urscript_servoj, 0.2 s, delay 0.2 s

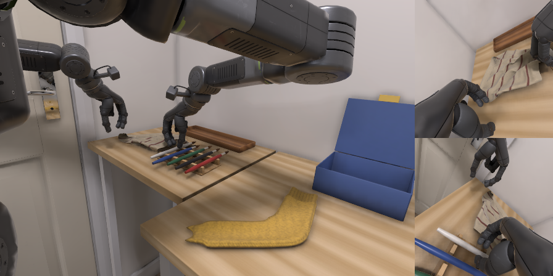R joints 46 75 -61 104 83 -41 -13, 442 -346 40, 1 0 -100, 80 59 0, 19, tips 15 30 124, 24 64 125, 7 64 125, -10 39 64, -22 40 58. L joints 80 -2 -92 71 52 -59 52, 521 -159 78, 0 0 -100, -86 52 1, 38, tips 15 -20 125, 24 -73 126, 6 -74 126, -10 -40 66, -22 -39 60. Torso joints 328. Base. Camera -242 -285 273, 93 -22 -30, -22 -97 3
servoj([0.8062, 1.3138, -1.0713, 1.8163, 1.4556, -0.7212, -0.2292]) # right
rq_move(204) # right
set_thumb([0.015, 0.030, 0.124]) # right
set_index([0.024, 0.064, 0.125]) # right
set_middle([0.007, 0.064, 0.125]) # right
set_ring([-0.010, 0.039, 0.064]) # right
set_little([-0.022, 0.040, 0.058]) # right
servoj([1.4005, -0.0297, -1.6115, 1.2461, 0.9108, -1.0326, 0.9030]) # left
rq_move(154) # left
set_thumb([0.015, -0.020, 0.125]) # left
set_index([0.024, -0.073, 0.126]) # left
set_middle([0.006, -0.074, 0.126]) # left
set_ring([-0.010, -0.040, 0.066]) # left
set_little([-0.022, -0.039, 0.060]) # left
set_torso([0.328])
set_base([0.000, 0.000, 0.0000])

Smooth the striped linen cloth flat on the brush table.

servoj([0.8926, 1.2424, -1.0672, 1.6736, 1.5443, -0.8052, -0.3484]) # right
set_ring([-0.010, 0.040, 0.066]) # right
set_little([-0.021, 0.039, 0.059]) # right
servoj([1.3649, -0.0768, -1.6159, 1.2097, 0.9527, -0.8780, 0.6859]) # left
rq_move(155) # left
set_thumb([0.015, -0.020, 0.124]) # left
set_index([0.025, -0.073, 0.126]) # left
set_ring([-0.010, -0.040, 0.065]) # left
set_little([-0.021, -0.039, 0.059]) # left
set_base([0.000, 0.000, -0.0003])
